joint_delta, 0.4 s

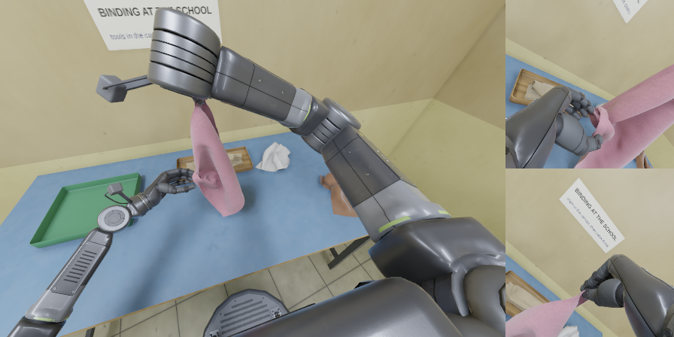R joints 88 11 -59 110 26 -113 56, 492 -9 481, 47 -14 -87, 88 11 46, 0, tips 14 43 125, 23 49 125, 4 50 125, -12 47 122, -28 50 110. L joints 19 37 -29 102 93 -28 32, 485 76 216, 0 -98 -18, -100 0 1, 41, tips 15 -18 124, 21 -74 126, 4 -75 126, -13 -75 121, -27 -77 110. Torso joints 371. Base. Camera 71 -21 664, 66 -19 -73, -27 -96 0

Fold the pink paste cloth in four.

R501499501499501499500500t503517494i498491496m501496498r500500500l500500500 L505502486500501514500495t500498500i500501500m500502500r500502500l500503500 B500500500
